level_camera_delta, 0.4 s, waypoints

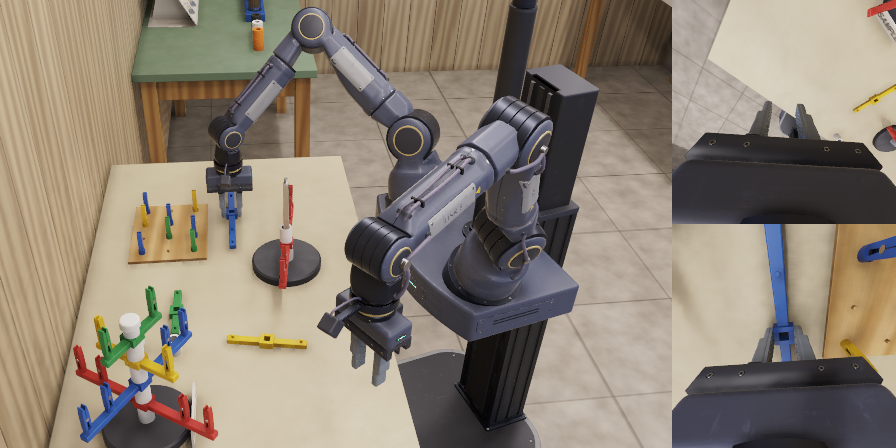R -230 1054 1501, 0 100 0, -99 0 -13, 27. L 74 800 744, 0 100 0, -65 0 76, 34. Base. Camera 1071, 2 59 81, 100 -3 0

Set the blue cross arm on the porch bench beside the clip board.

R500499498500501500521 L500500500500501500500 B500500500
